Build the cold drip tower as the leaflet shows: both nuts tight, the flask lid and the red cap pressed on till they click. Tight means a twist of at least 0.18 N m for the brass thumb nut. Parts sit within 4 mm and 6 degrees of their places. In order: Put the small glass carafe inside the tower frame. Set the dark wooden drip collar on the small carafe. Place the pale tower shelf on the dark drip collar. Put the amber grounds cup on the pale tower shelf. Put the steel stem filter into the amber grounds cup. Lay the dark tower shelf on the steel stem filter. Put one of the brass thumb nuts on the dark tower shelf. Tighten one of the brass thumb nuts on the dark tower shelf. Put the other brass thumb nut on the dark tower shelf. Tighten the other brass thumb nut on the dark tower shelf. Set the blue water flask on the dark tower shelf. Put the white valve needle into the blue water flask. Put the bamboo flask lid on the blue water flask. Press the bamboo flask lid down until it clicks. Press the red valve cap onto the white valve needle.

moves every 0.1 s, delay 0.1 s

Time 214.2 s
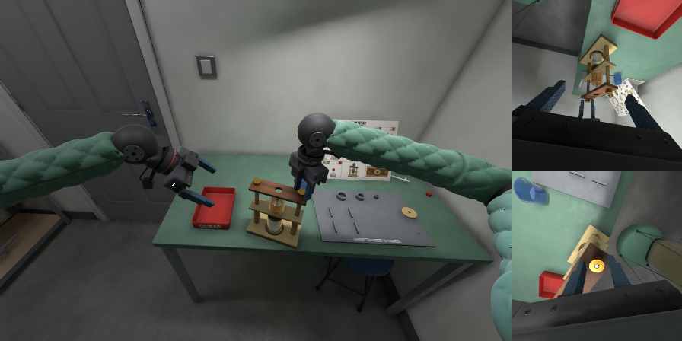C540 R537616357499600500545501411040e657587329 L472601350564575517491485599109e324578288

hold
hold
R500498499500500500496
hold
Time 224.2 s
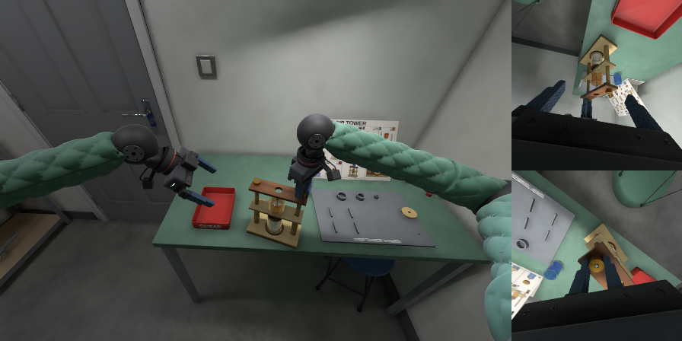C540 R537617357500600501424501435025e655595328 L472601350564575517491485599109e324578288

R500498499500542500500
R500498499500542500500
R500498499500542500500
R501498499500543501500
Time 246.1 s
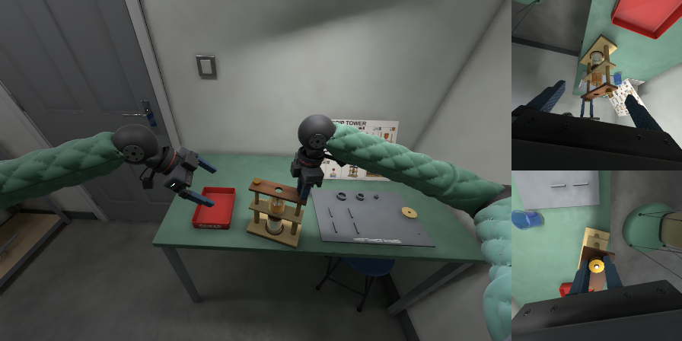C540 R537617357499600500505501400025e655598327 L472601350564575517491485599109e324578288

R501499499501538500505
R500499499501528500500
R500498499500518500500
R500498499500515500500
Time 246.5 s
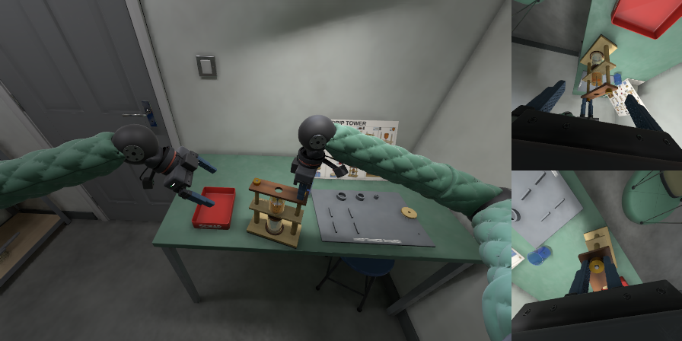C540 R537617357499600501455501411025e654600327 L472601350564575517491485599109e324578288

R500499499500499500500
hold
hold
hold
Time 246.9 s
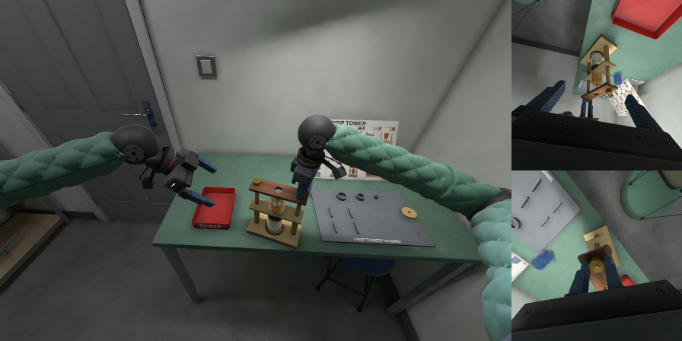C540 R537617357499600501450501413025e654600327 L472601350564575517491485599109e324578288

hold
R500499499500500500515
hold
hold
hold
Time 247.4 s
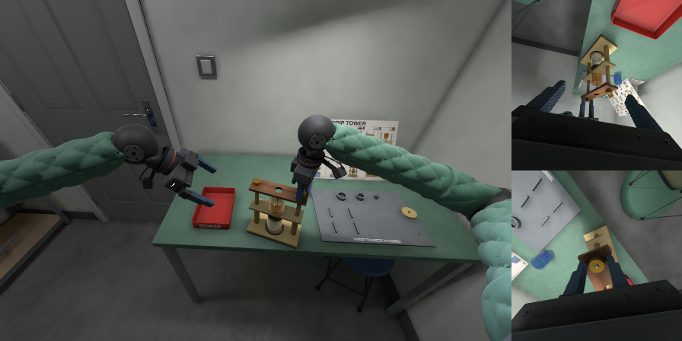C540 R537617357499600501450501413040e654600327 L472602350564575517491485599109e324578288

hold
R500498499500493500500
R500498499500475500500
R500499498500459500500
R500499498501452500500
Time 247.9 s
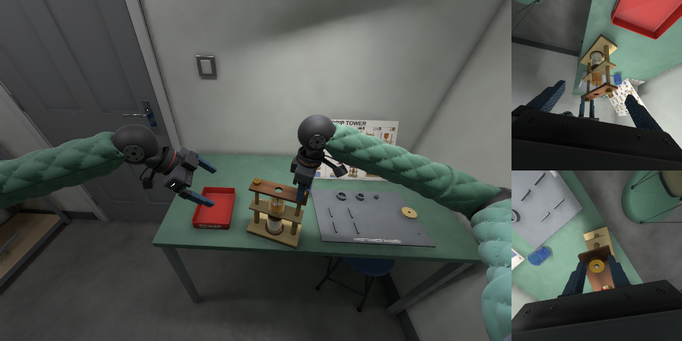C540 R537617357499600501457501410040e654600327 L472601350564575517491485599109e324578288

R501498499501458500500
R501498500500477500500
hold
hold
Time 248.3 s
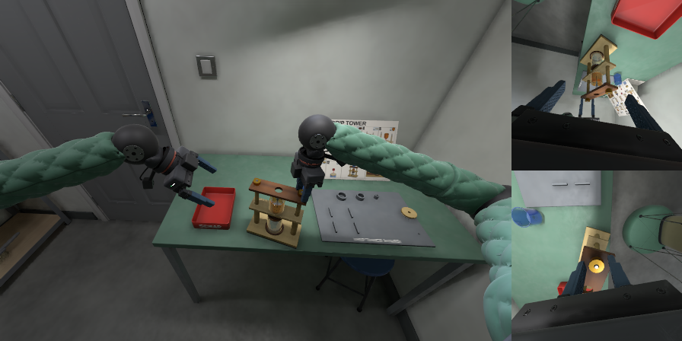C540 R537617357499600501517501401040e655598327 L472601350564575517491485599109e324578288

hold
R500499498
hold
hold
hold
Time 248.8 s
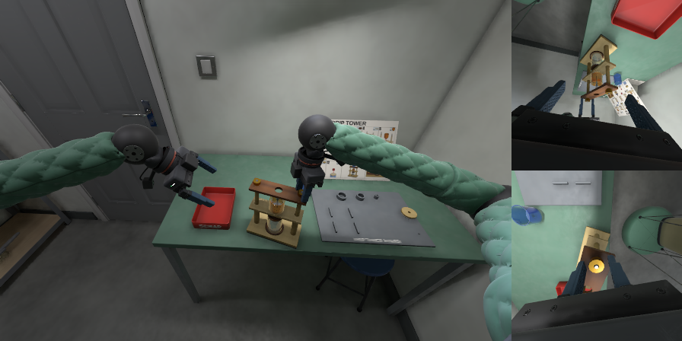C540 R537617357499600501517501402040e655598327 L472601350564575517491485599109e324578288

R500499499500500500460
hold
hold
hold
R500498499
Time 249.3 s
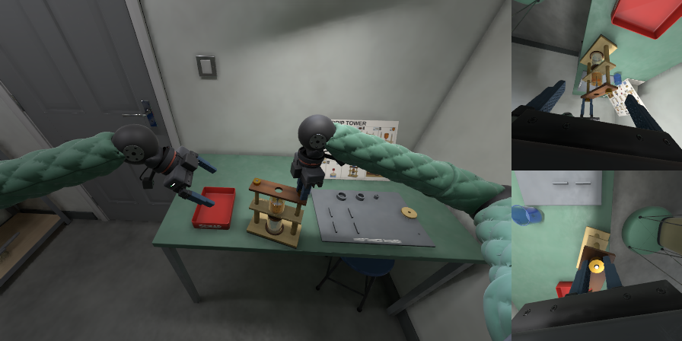C540 R537617357499600500517501402024e655598327 L472601350564575517491485599109e324578288

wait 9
R500498499500501500500
R500498499500505500500
R500498499500510500500
R500498499501512500500
R500498499501512500500
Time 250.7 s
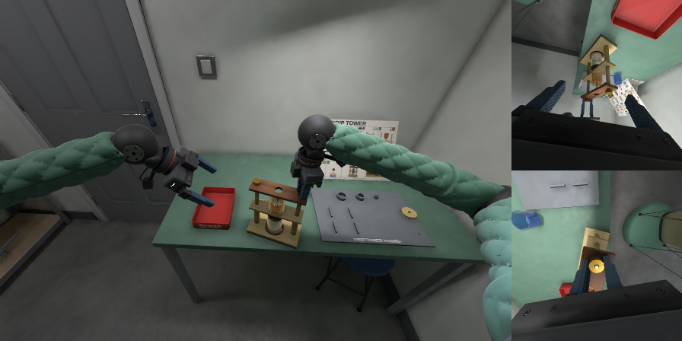C540 R537617357499600500509500400024e655598327 L472601350564575517491485599109e324578288

R500498499500510500500
R500499499500496500500
hold
hold
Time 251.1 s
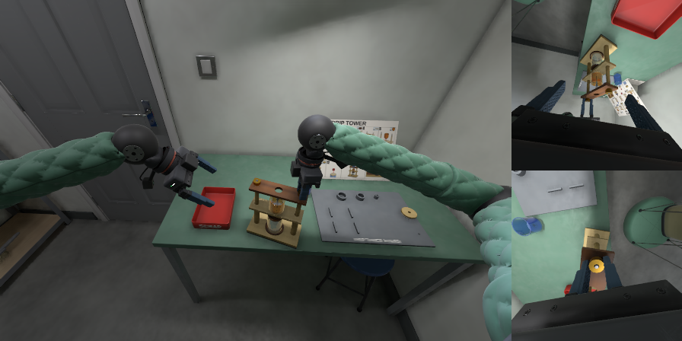C540 R537617357499600501506501400025e654598327 L472601350564575517491485599109e324578288

hold
hold
R500499499500499500515
hold
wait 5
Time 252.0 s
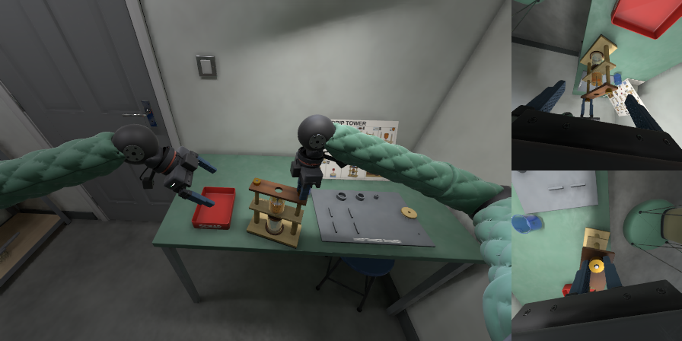C540 R537617357499600501507501400028e654598328 L472602350564575517491485599109e324578288

hold
hold
hold
R501494499e499494503
R501488499e501487505
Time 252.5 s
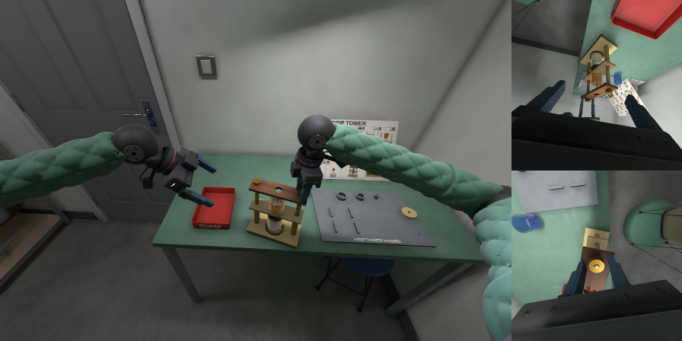C540 R537617357499600501508501400039e654598327 L472601350564575517491485599109e324578288

R501480499e502478507
R500476501500501500505e502471509
R503476509500504500500e504468507
R507482517500508500515e504473504
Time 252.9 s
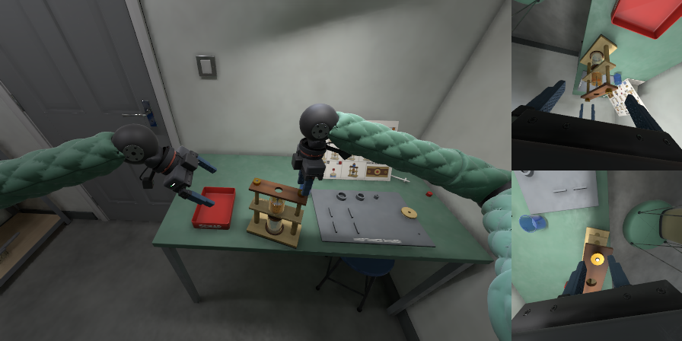C540 R537610358499600501506501400041e656589330 L472601350564575517491485599109e323578288

R511491526500512500500e505484500
R513499533500516500509
R515504536500517500500
R515506537500517500509
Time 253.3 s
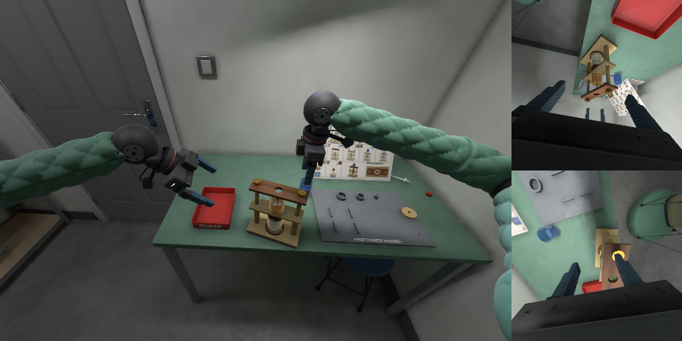C540 R542607370499600500488500401063e658581330 L472602350564575517491485599109e324578288

R515506537500518499500
R515508538500518499508
R515511537500518499500
R515516536501517500500
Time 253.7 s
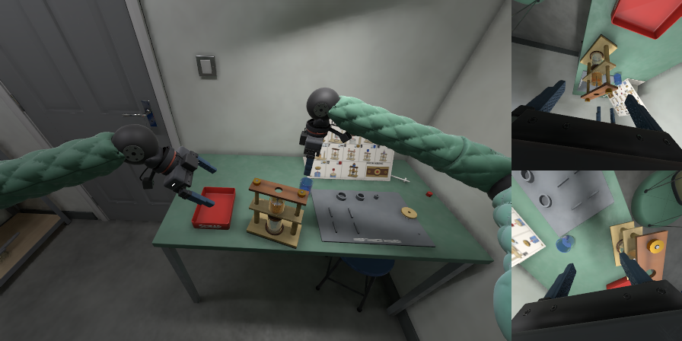C540 R548611386500600500463500407080e658582329 L472602350564575517491485599109e323578288

R514523534501515500500
R514529533501512500503
R512533530501511500500e493510504
R511534528501510500500
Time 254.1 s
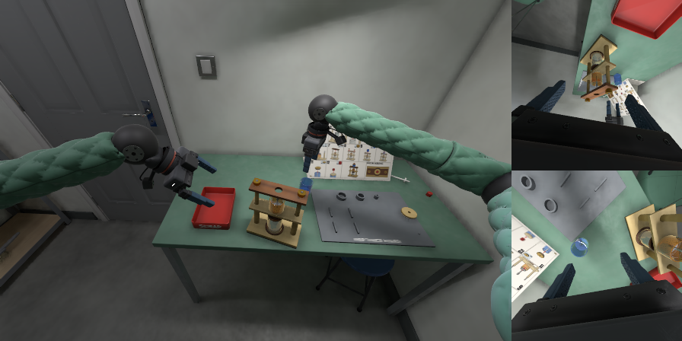C540 R554621400500600500445500416083e657586329 L472601350564575517491485599109e323578288

R509532523501509500500
R508531519500508500503
R507528516501507500500
R505525512501506500500
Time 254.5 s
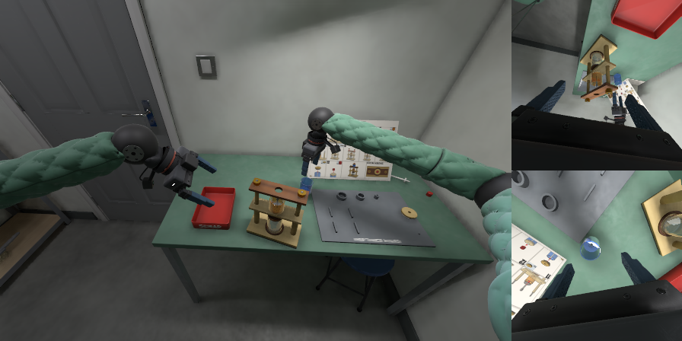C540 R558635410500600499435500424086e656590329 L472601350564575517491485599109e323578288

R503524508
R502524505
R501524502
R501524500
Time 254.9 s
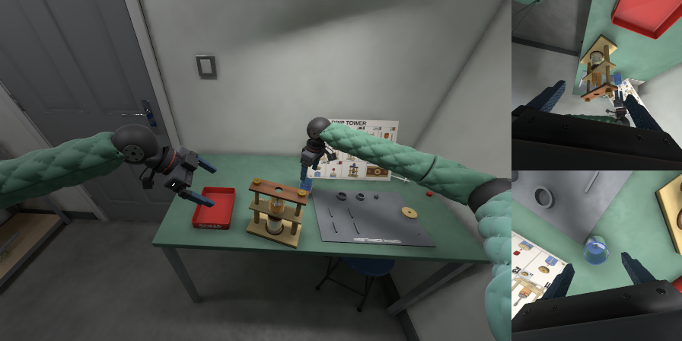C540 R559646413500600500432500427086e654594329 L472601350564575517491485599109e323578288

R500524499
R500523499
R500521499
R500517499
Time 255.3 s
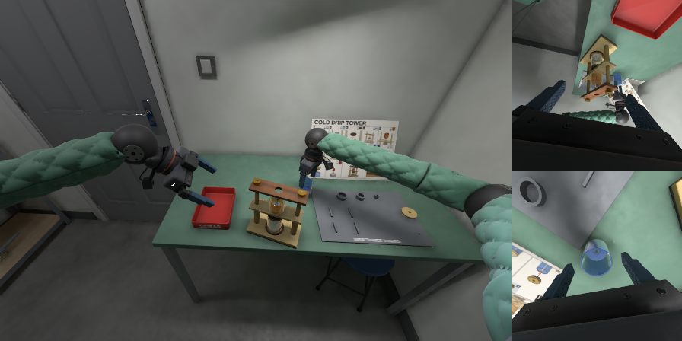C540 R559656413500600500432500427086e654598328 L472601350564575517491485599109e323578288

R499513499e494504504
R499508499
R500503499
hold
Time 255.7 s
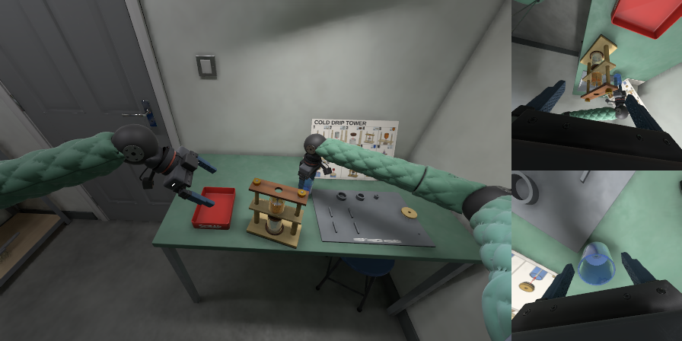C540 R559662413500600500432500427086e653600328 L472601350564575517491485599109e323578288

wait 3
R499498499500500500495
R500498500
hold
R500498500500500500495
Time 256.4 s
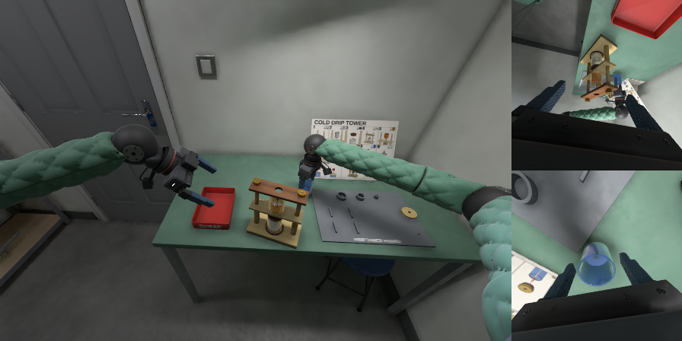C540 R559662414500600500432500427081e653600328 L472601350564575517491485599109e323578288

hold
hold
R500499499500500500495
hold
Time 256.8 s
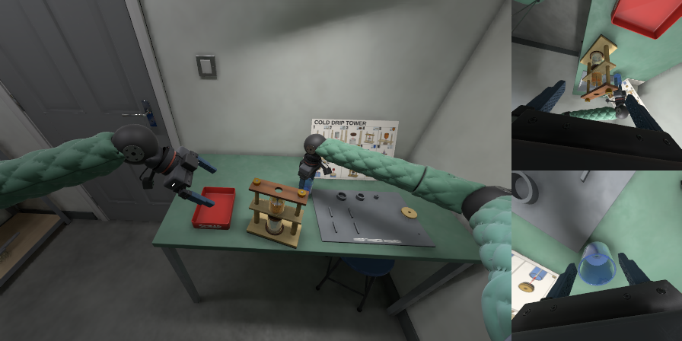C540 R559662414500600500432500427071e653600328 L472601350564575517491485599109e323578288

R500499499500500500495
hold
R499498499500500500495
hold
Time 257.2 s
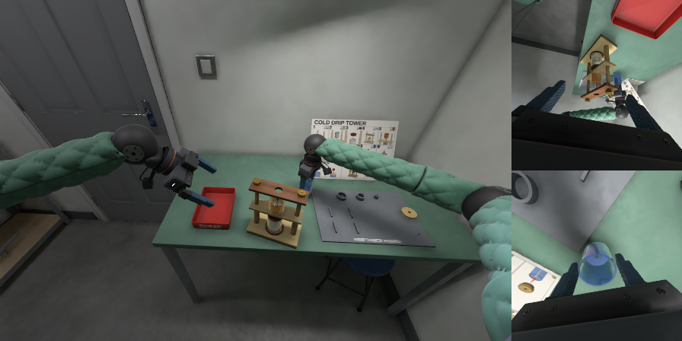C540 R559662414500600500432500427061e653600328 L472601350564575517491485599109e323578288

R500498499500500500495
hold
R500499499500500500495
hold
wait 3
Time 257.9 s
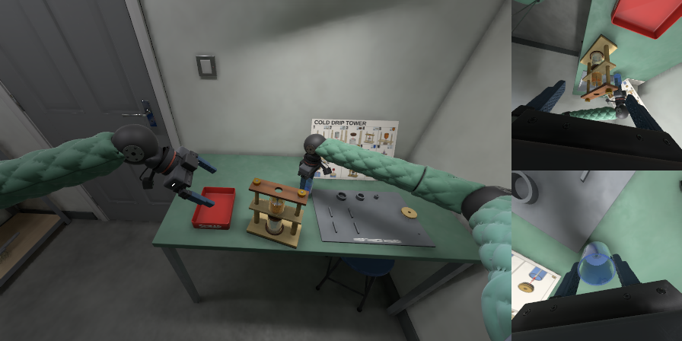C540 R559662414500600500432500427058e653600328 L472601350564575517491485599109e323578288

R500494499
R500489498
R500481499
R500475498
R499469497
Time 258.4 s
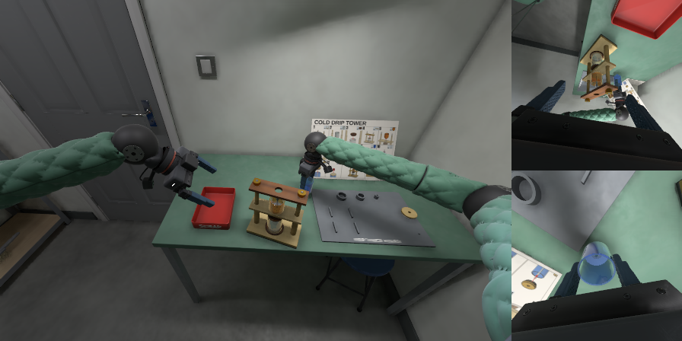C540 R559660413500600500432500427058e653599328 L472602350564575517491485599109e323578288

R497467495
R495463493
R493459490
R491455489
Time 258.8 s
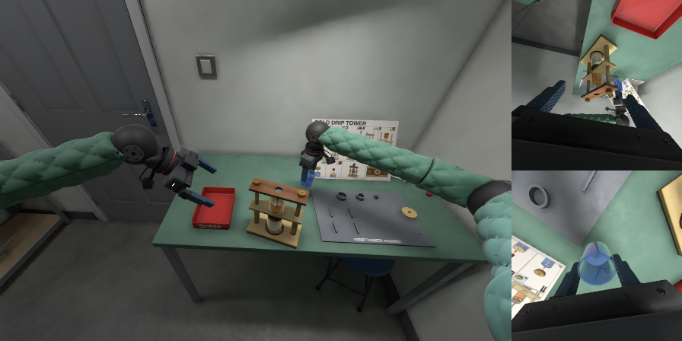C540 R558646412500600500432500427058e654595329 L472601350564575517491485599109e323578288

R490453487e496484510
R490451487
R491453487
R490453487
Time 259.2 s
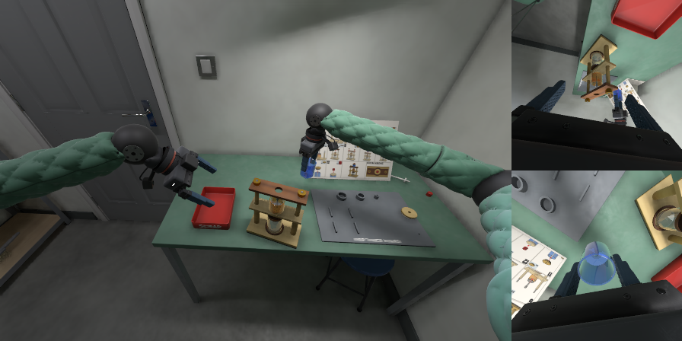C540 R554627407500600500432500427058e655588331 L472601350564575517491485599109e323578288

R490454487
R487455484e492478513
R485459480e494471512
R480463474e495467511
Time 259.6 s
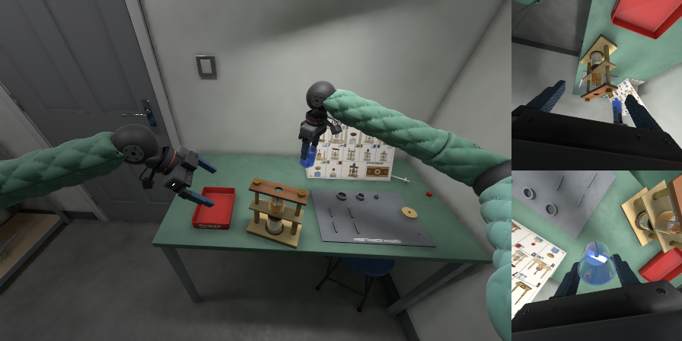C540 R550609402500600500432500427058e653581334 L472601350564575517491485599109e323578288

R477470469500500500500e493471511
R473479465e491483511
R472487463
R471492462
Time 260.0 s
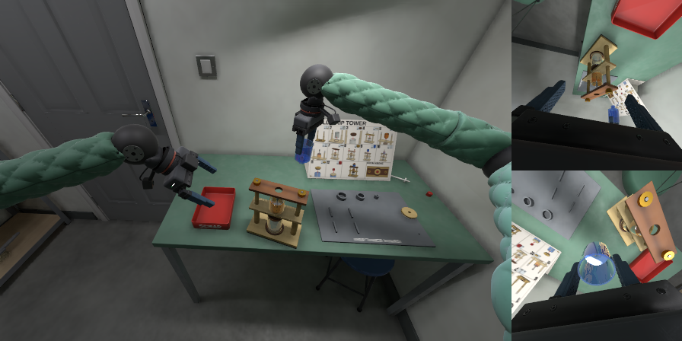C540 R541597391501600500432501427058e652569337 L472601350564575517491485599109e323578288

R472495462e488488512
R474496466e487483512
R477495469e488490511
R479496472
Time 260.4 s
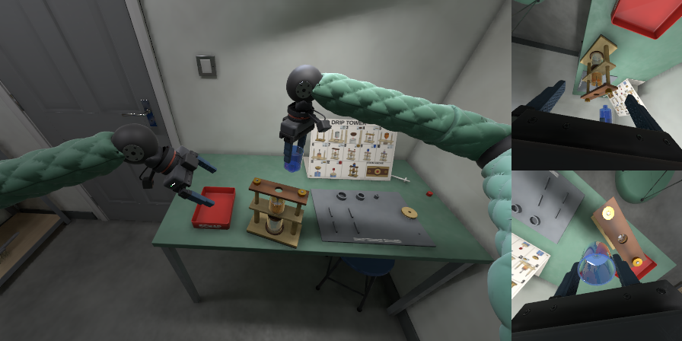C540 R530595376501600500432501427058e648565341 L472601350564575517491485599109e324578288

R483499476
R486501481
R489504485
R493508489
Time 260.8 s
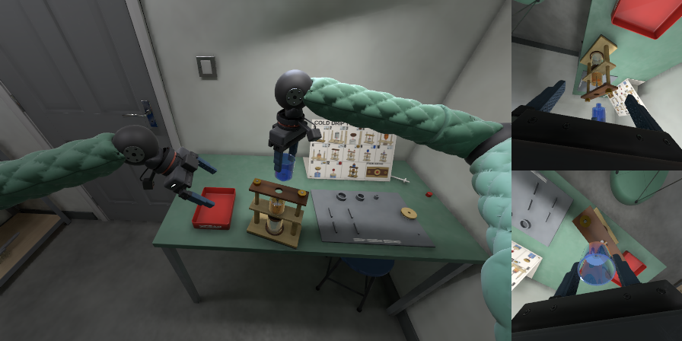C540 R523595367500600500432500427058e644565345 L472602350564575517491485599109e324578288

R497510493
R499510496
R500508499
hold
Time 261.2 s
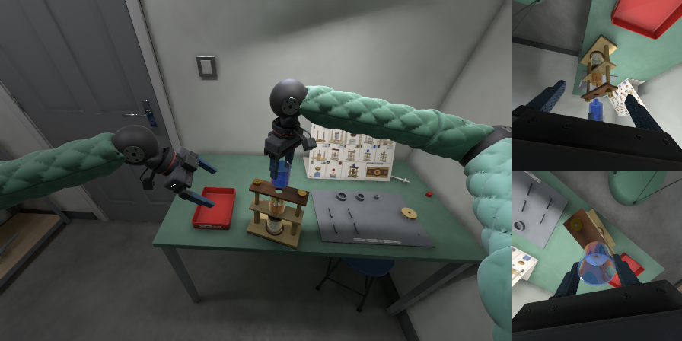C540 R520599363500600500432500427058e643567346 L472602350564575517491485599109e324578288

R501500499
hold
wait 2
R500499499
R500501499
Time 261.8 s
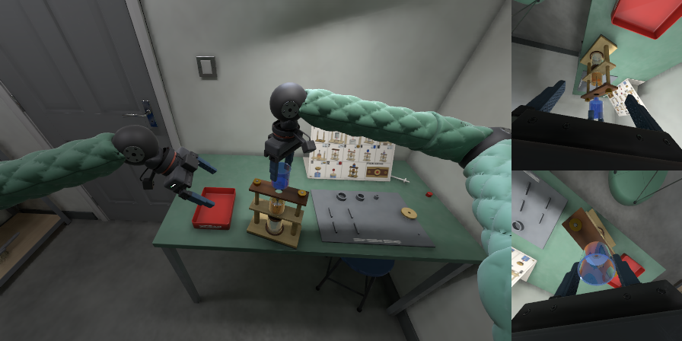C540 R520601363500600500432500427058e643568346 L472602350564575517491485599109e324578288

R500502499
R501502499
R501502499
R500502499
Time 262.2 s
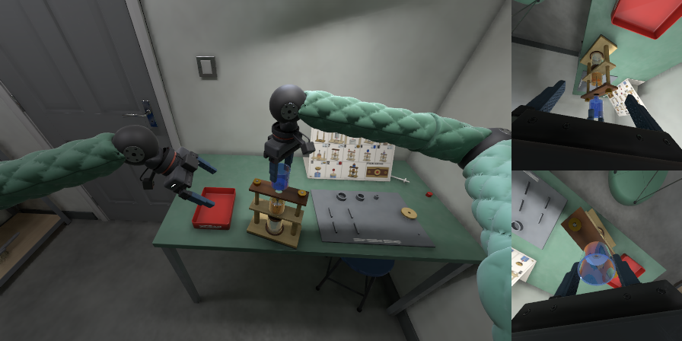C540 R520602363500600500432500427058e643569346 L472602350564575517491485599109e324578288

R500502499
R501501499
R501501499
R501501499
